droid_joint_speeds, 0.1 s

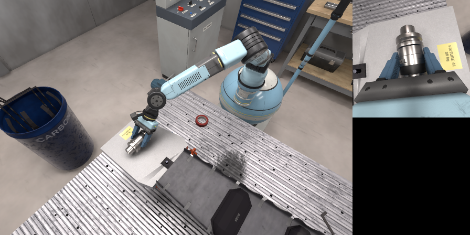R joints -5 47 -34 75 62 35 125, 1062 -190 40, 65 -1 -76, -1 -100 0, 56. Camera 1296 218 836, -46 -36 -81, -62 78 0

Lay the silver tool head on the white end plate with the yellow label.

[0.00, 0.00, 0.00, 0.00, 0.00, 0.00, 0.00, 0.04]
